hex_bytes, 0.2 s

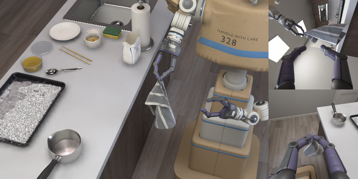R 78 1029 1103, -38 62 -69, -86 5 51, 0, tips 0 -10 148, 0 4 148. L 288 1229 1123, -90 -43 -7, -43 90 -6, 40, tips 0 28 146, 0 -28 147. Camera 2239, -2 71 71, 100 2 0

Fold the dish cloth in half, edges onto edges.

96E69D6D280988D7BBFFF8008008008008008007EC7F680580F7EE7E5AF4800800800800800800
